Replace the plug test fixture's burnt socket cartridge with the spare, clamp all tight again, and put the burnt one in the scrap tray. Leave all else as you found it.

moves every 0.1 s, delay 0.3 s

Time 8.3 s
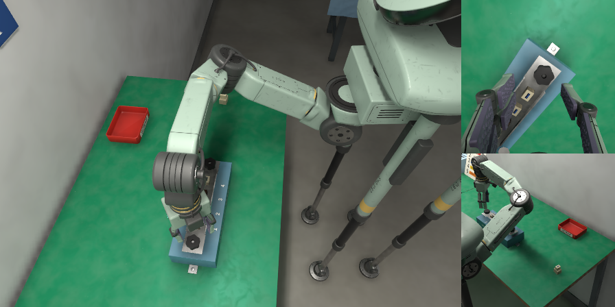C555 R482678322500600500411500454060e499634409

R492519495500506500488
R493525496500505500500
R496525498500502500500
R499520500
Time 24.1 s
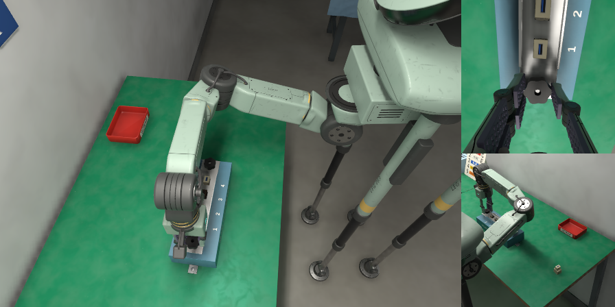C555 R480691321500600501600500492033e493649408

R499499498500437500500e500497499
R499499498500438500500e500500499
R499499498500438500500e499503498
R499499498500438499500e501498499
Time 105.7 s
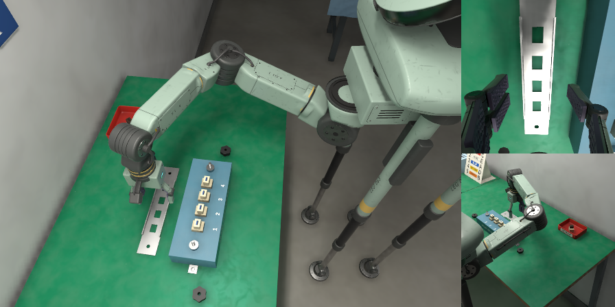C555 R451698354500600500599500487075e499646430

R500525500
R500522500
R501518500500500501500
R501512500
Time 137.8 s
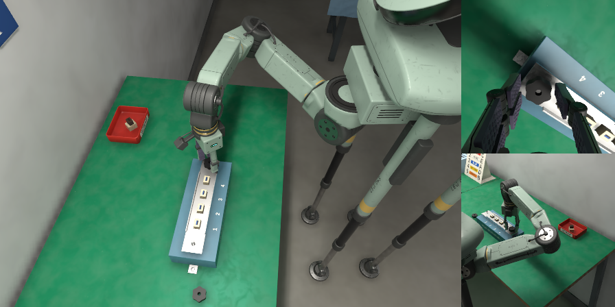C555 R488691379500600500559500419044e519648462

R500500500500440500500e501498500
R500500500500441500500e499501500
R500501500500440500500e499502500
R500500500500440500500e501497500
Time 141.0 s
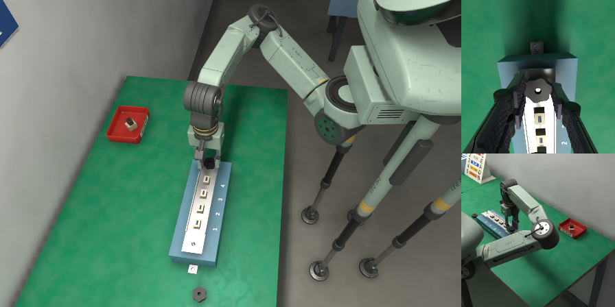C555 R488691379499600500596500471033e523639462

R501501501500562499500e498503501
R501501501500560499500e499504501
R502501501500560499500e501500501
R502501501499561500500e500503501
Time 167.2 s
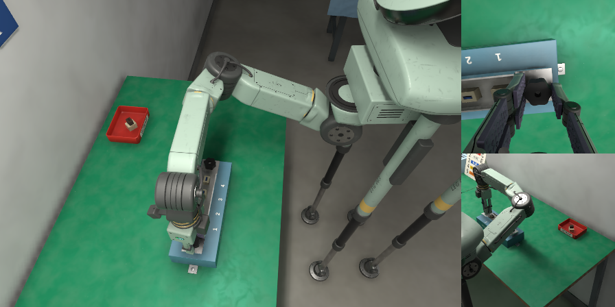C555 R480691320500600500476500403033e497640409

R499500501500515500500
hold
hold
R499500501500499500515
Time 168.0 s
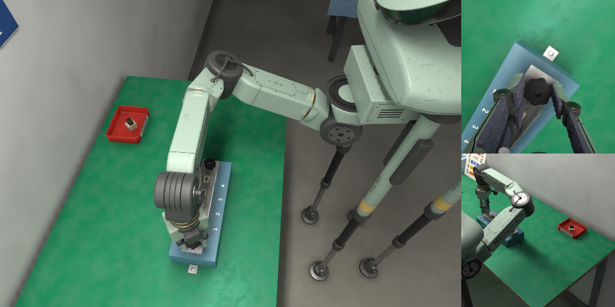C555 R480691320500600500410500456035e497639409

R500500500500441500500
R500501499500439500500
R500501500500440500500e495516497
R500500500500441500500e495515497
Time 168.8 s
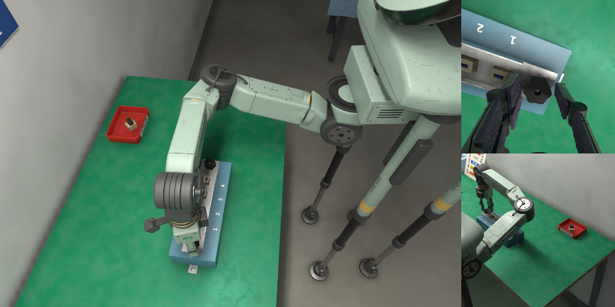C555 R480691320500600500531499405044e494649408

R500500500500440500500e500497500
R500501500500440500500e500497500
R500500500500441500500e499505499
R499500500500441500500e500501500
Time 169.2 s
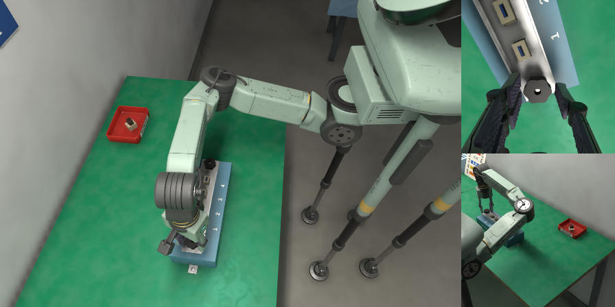C555 R480691320500600500592500461044e493649408

R500500500500441501500e501496501
R501499501500441501500
R500501501500441500500e500501500
R499501500500439500500e501497500
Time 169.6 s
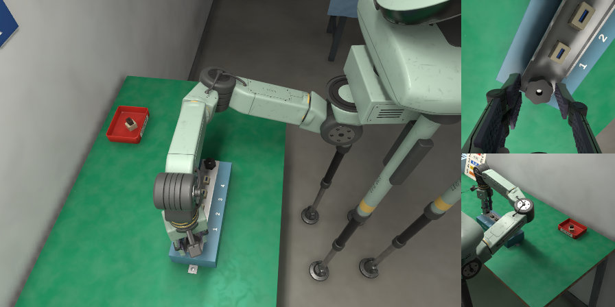C555 R480692320500600500589500545044e493649408

R500500500500440500500
R501499500500441500500
R500501500500440500500e501498500
R500500500500440500500e501495500
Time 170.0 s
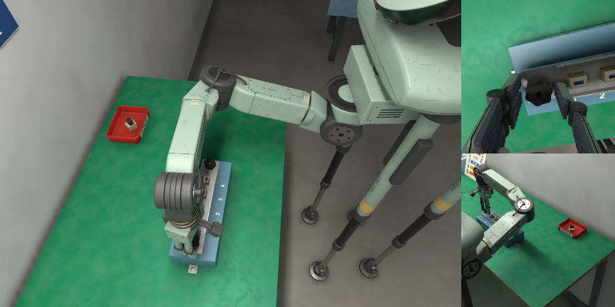C555 R480692320500600500534500594044e494648408

R500499500500443501460
R500500500500463500460
R500501500501484500460
R500499500500495500463
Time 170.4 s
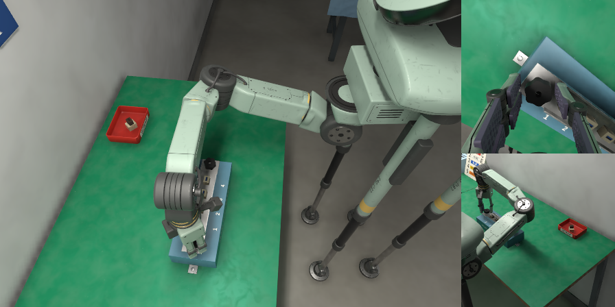C555 R480691320500600500442500582044e493649408

hold
hold
hold
hold
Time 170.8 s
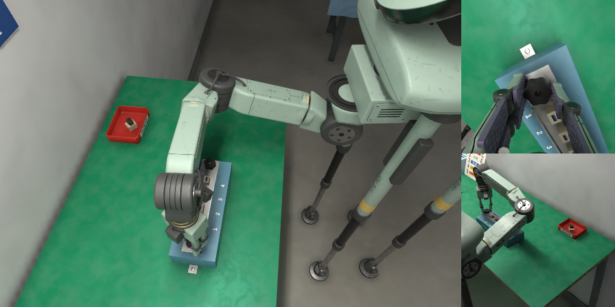C555 R480692320500600500418500557033e493650408

hold
R500498499
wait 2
R500498499500525500500
R500498499500549500500
R500498499500560500500
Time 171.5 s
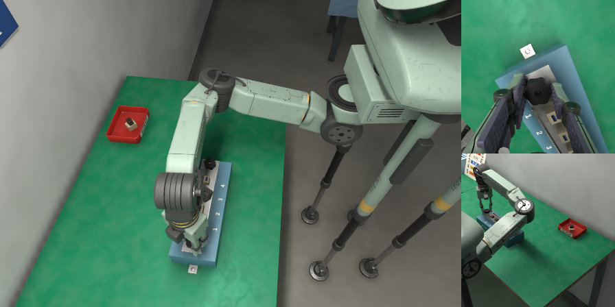C555 R480692320500600500418500557033e493650408

R500498499500560500500
R500498499500560500500
R500498499500561500500
R500498499500562500500
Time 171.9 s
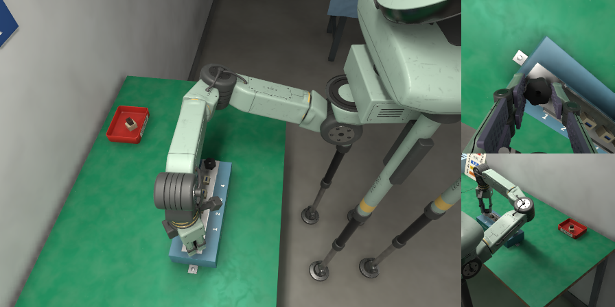C555 R480692321500600500460500592033e494647408

R500498499500562500500
R500498499500561500500e504492499
R500498499500560500500e502497499
R500498499500561500500e502495499
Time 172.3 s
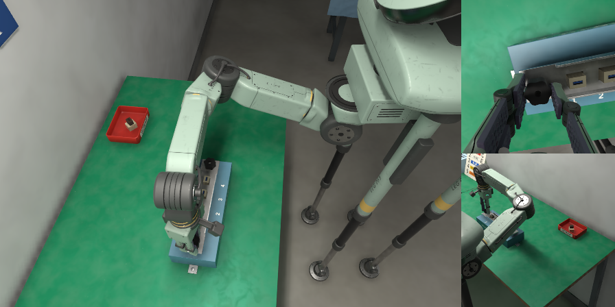C555 R480692321500600500533500594033e496642409

R500498498500561500500e500499499
R499498498500561500500e501498498
R499498499500561500500e499502499
R499498499500562500500e500500500
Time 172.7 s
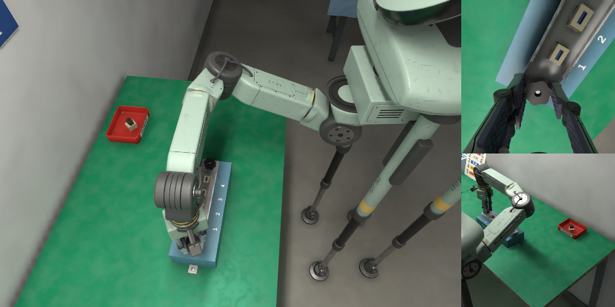C555 R480692321500600500597500525033e497639409

R499498499500561500500e499501500
R499498499500562500500e500500500
R499498499500561501500e502496500
R499498499500561501500e500500500
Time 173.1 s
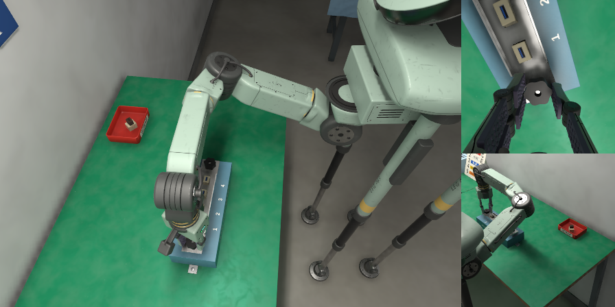C555 R480692321500600500582500443033e497639409

R499498499500561501500e501498500
R499498499500561501500e499501500
R499498499500562500500e500500500
R499498499500561500500e503493500
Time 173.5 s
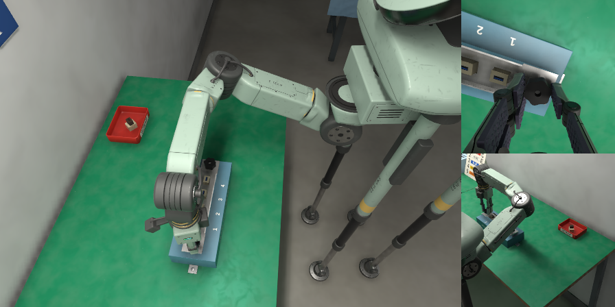C555 R480692321500600500508500400033e497640409

R500498499500557500500e506487499
R500498499500538500500
R500498499500516500500
hold
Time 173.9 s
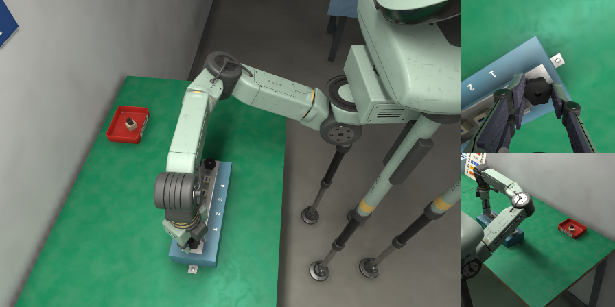C555 R480692321500600500438500422033e497639409

hold
R500498500500499500514
R500498500500493500511
R500498500500474500500
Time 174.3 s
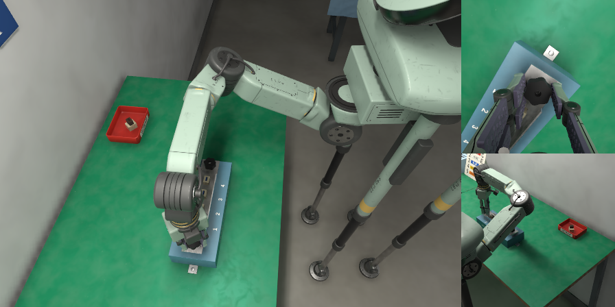C555 R480692320500600500410500456033e498636409

R500499500500454500500
R500499500500442500500
R500500500500441501500
R500500500500440501500
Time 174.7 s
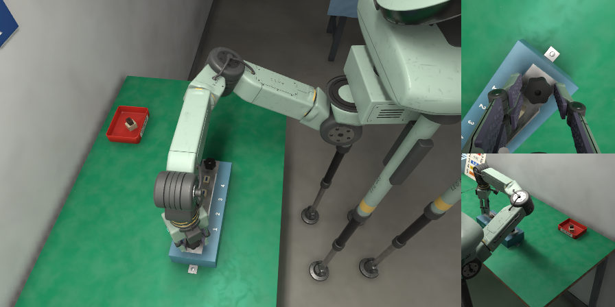C555 R480691320500600500418500443044e498637409

R500501500500441500500
R500500500500440500500
R500500500500440500500e495516497
R500500500500441500500e495515497
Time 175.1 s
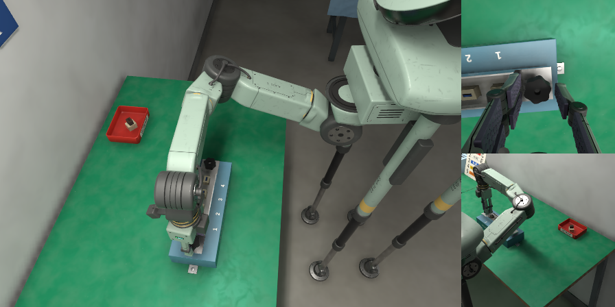C555 R480691320500600500487499401044e495643409

R500501500500439500500e499502499
R500501500500441501500e501496500
R501500500500440501500
R501500500500440500500e500499500
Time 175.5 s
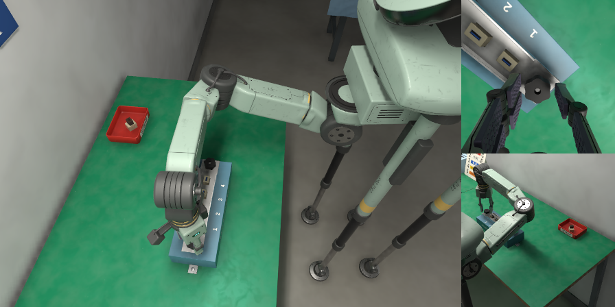C555 R480691320500600499568499426044e493649408

R500500500501441500500e501496500
R499499501500441501500
R500500500500440500500e499505499
R500500500500439500500e501498500
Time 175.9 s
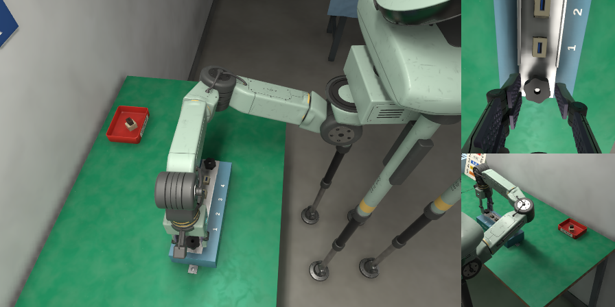C555 R480691320500600500600500503044e494649408

R500500500500441500500e500498500
R500500500500441500500e499503499
R500500500500441500500e501497500
R500500500500441500500e501498500
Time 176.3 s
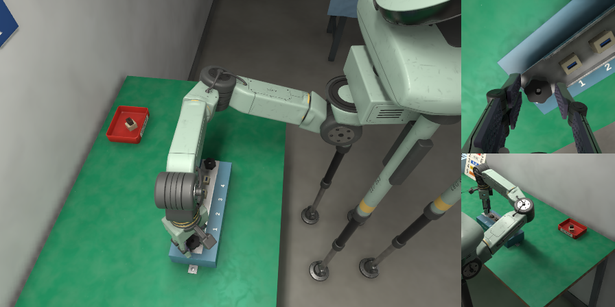C555 R480691320500600500571500570044e494649408

R500499500500440501500e499503499
R500500500500441500500e500498500
R500500500500445500460e501496500
R500499500500463500460
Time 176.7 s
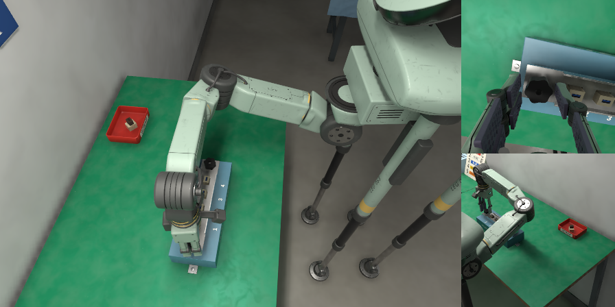C555 R480691320500600500482500598044e494648408

R500501500500483500460
R499500500500496500460
R500500500500499500500
hold
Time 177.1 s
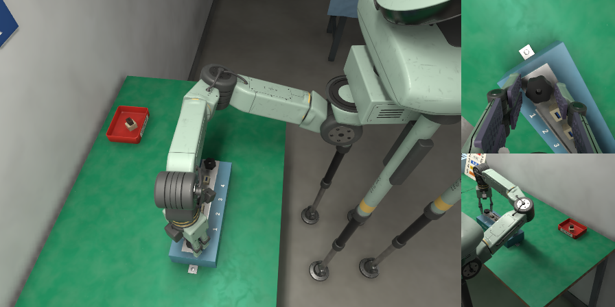C555 R480691320500600500421500561041e494648408

hold
hold
hold
hold
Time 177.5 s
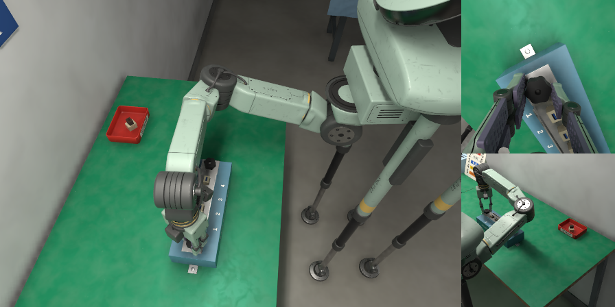C555 R480691320500600500418500558033e494649408

hold
R501501499
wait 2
R500502499500524500500
R500502499500548500500
R500502499500560500500
R500502499500561500500
R501502499500560500500
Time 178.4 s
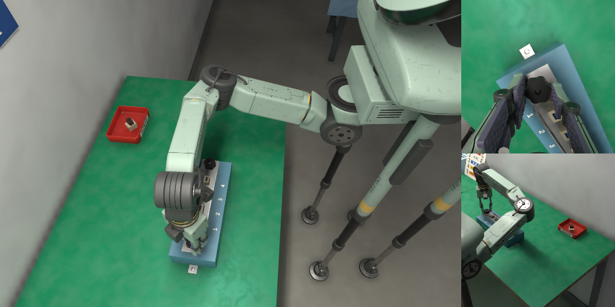C555 R480691320500600500426500567033e494648408

R501502499500561500500
R501502499500561500500
R501502499500560500500e502494500
R501502499500560500500e501498500
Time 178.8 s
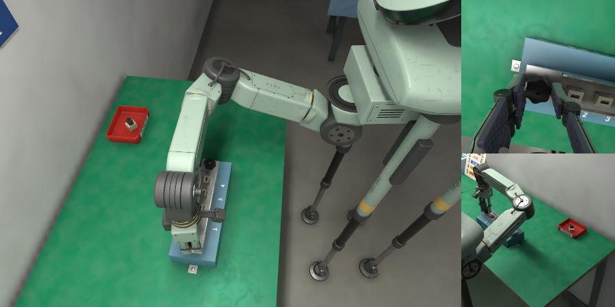C555 R480691321500600500502500600033e496643409

R501502499500561500500e499502500
R501502499500562500500e499502500
R501502499499561500500e500500500
R500502499499561500500e499503500
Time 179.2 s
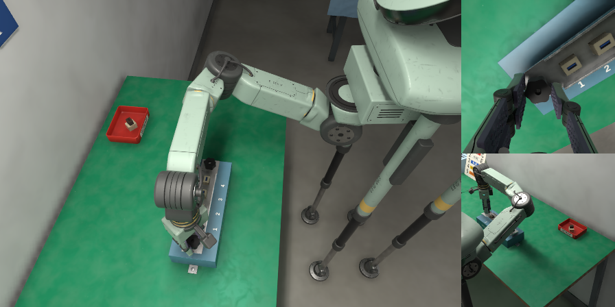C555 R480691321500600500570500571033e497639409

R500502499499561500500e500499500
R500502499500561500500e499501500
R500502499500561500500e500501500
R500502499500562500500e501497500
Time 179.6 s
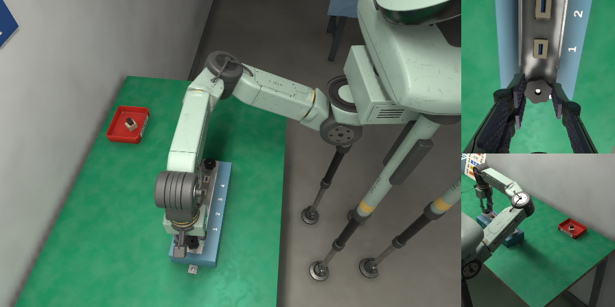C555 R480691321500600500598500481033e497639409

R500502499499560500500e500501501
R500502499499561500500e500499501
R500502499500560500500e498504500
R500502500500560500500e499502500
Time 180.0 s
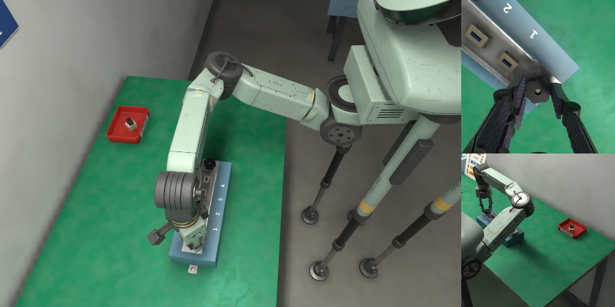C555 R480691321500600500549500413033e497639409

R499502500500561500500e501500501
R499502500500561500500e500501501
R500502500499558500500e500499501
R500502500499537500500
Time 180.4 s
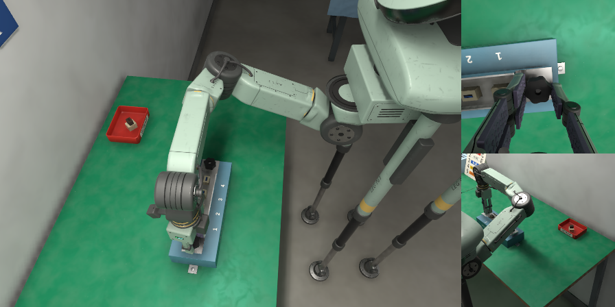C555 R480691321500600500465500406033e497639409

R500502500500514500500
hold
hold
R500500500
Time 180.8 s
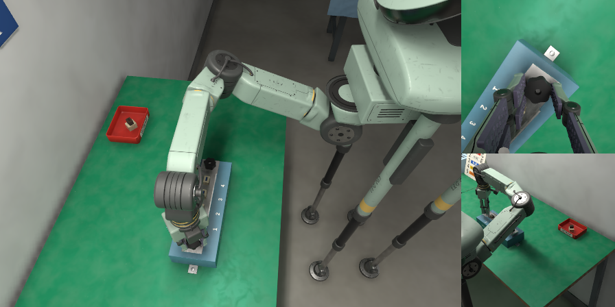C555 R480691321500600500411500454033e497638409

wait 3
R500501500500498500514
R500502500500493500511
R500502499500474500500
R500500500500454500500
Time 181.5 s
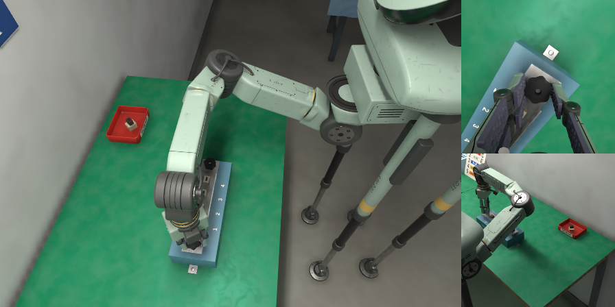C555 R480691321500600500410500456033e497638409

R500500500500443500500
R500500500500440500500
R500500500500440500500
R500500500500440500500
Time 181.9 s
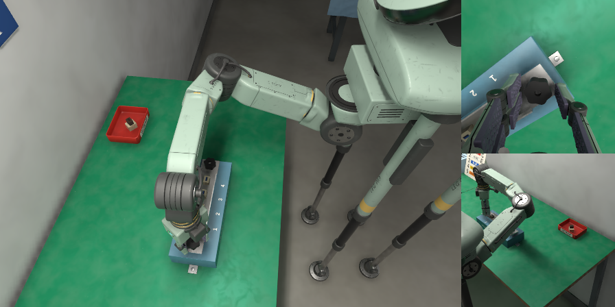C555 R480692320500600500431500428044e496641409

R500500500500439500500e495516498
R500501500500439500500
R500501500500440500500e500501500
R500500500500441501500e501496501
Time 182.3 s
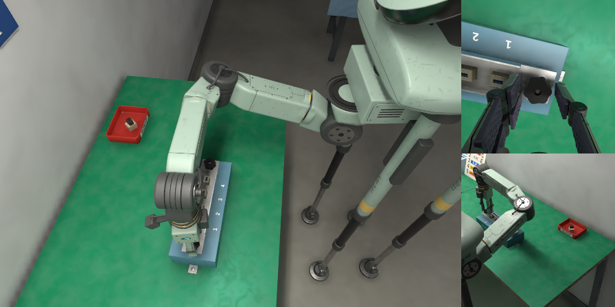C555 R480691320500600500520500402044e494646408

R500499500500440501500
R500500500500441500500e500501500
R500501500500440500500e501497500
R500500500500440500500
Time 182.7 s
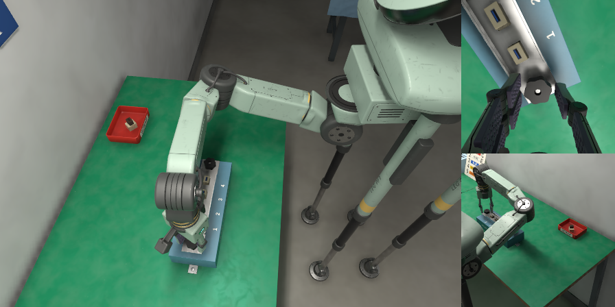C555 R480692321500600500582500443044e494648408

R500500500500441500500e500501499
R500500500500441500500e501496500
R500499500500439500500e500499500
R500500500500439500500e498506498
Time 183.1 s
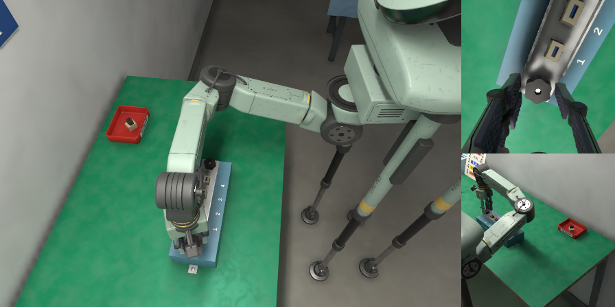C555 R480691320500600500597500525044e493649408

R500502500500440500500e500499500
R500500500500441500500e501496500
R501498500500441501500
R500500500500440500500e501499500
